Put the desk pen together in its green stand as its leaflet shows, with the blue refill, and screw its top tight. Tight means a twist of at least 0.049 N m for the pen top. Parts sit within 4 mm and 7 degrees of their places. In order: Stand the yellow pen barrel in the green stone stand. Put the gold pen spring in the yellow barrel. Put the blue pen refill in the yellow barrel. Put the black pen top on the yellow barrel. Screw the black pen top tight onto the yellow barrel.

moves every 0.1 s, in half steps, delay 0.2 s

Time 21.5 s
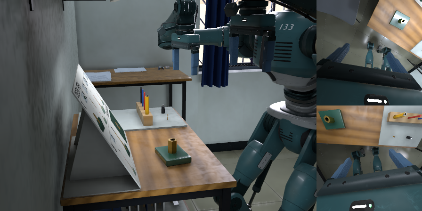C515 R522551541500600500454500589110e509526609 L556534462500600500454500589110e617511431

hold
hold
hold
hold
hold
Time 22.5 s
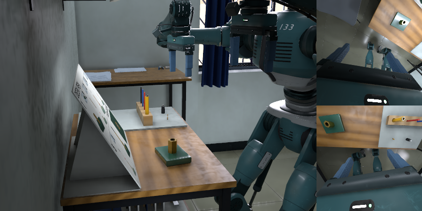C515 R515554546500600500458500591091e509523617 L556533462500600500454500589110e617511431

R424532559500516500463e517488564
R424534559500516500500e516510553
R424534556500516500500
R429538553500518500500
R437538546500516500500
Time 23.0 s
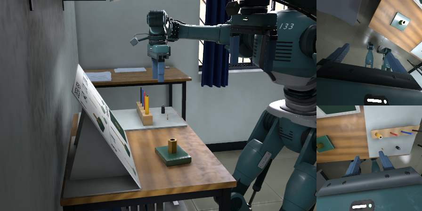C515 R495563562500600500472500596046e513521633 L556533462500600500454500589110e617511431

R460538532499512502500
R481536516499508502500
R495522503
hold
hold
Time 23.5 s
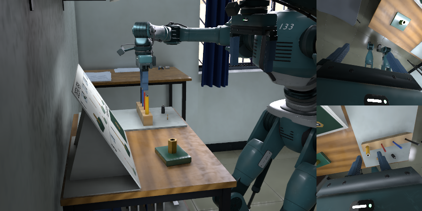C515 R485572569500600499481501598045e515525638 L556533462500600500454500589110e617511431

hold
R505502497502494501500
R508504494502488501500
R509508492500484500500
R512512492500484500487
R511522493500488500500
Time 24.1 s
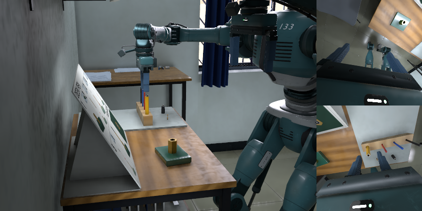C515 R486573568499600500476500597045e515525638 L556533462500600500454500589110e617511431

R505532497
R501536498500498500500
R500532500
R500526500
R500518500
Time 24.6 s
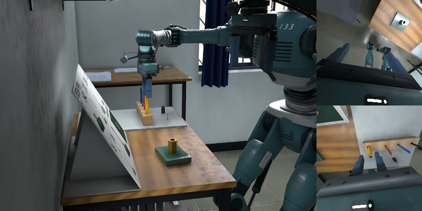C515 R488580567500600500468500595032e515528637 L556533462500600500454500589110e617511431

R500510500
hold
R500500500
R500498500500500500476
hold
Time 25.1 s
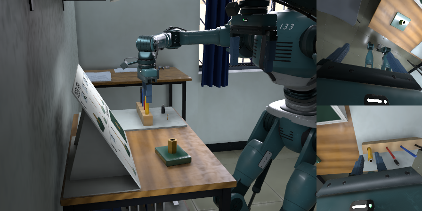C515 R488584567499600500468500595032e515529637 L556533462500600500454500589110e617511431

R500500500
hold
hold
hold
hold
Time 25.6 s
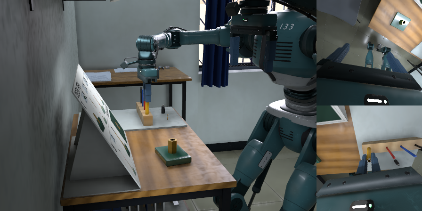C515 R488583567499600500468500595012e515529637 L556533462500600500454500589110e617511431

hold
R500480500
R500456500
R500440500
R501436496
R508444475e489472475 Le500502500
R514458452501500498500
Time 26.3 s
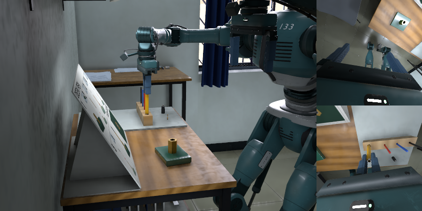C515 R488572566499600500468500595012e515525637 L556533462500600500454500589110e617511431

R521476426
R525488406
R528494395
R529494394500500500500
R531494395
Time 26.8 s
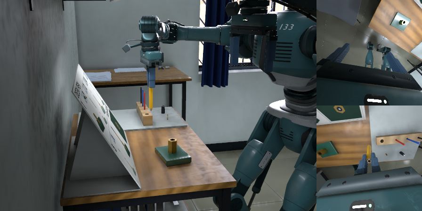C515 R494566546500600501468499595012e509521618 L556533462500600500454500589110e617511431

R530494397498500499500
R530494397
R529494394
R529494394500498500500
R531494395
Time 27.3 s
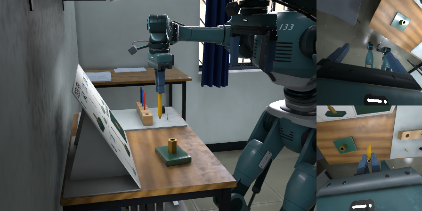C515 R502564517501600501469499595012e510520591 L556533462500600500454500589110e617511431

R530496397498500499500
R526502407
R517518436500500500500
R509530468
R501524490
